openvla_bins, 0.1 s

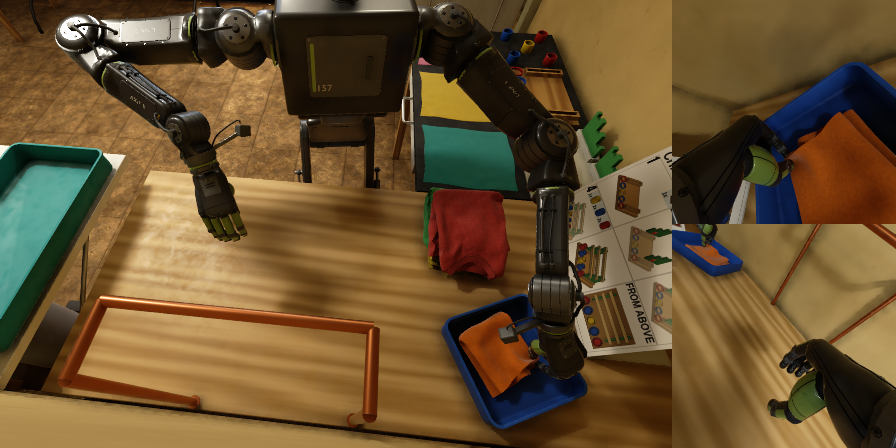R -225 -5 772, 11 56 82, 33 76 -56, 50, tips 15 14 124, 21 79 125, 4 80 125, -13 80 121, -27 82 110. L 434 294 724, 8 42 90, -48 -78 40, 0, tips 15 -38 123, 17 -54 124, 7 -45 63, -11 -43 56, -22 -42 51. Base. Camera 812, 0 -52 -86

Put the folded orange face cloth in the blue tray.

128 128 128 128 128 128 133 128 128 128 128 128 128 128 128 128 128 128 128 128 128 128 128 128 129 128 128 128 1 128 131 130 128 126 129 128 128 128 128 128 128 128 128 129 128 128 128
